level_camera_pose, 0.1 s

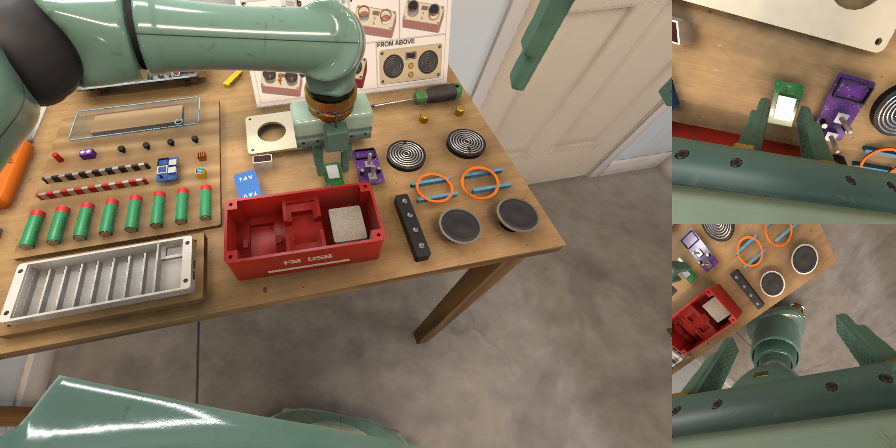R 214 159 236, 0 100 0, 99 0 -17, 110. L -6 413 372, 0 100 0, 98 0 20, 32. Base. Camera 447, 0 85 52, 100 0 0
R554540309500600500599500483110 L498603343500600500598500520032 B500500500

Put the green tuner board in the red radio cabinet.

L498605343501600500598499520032
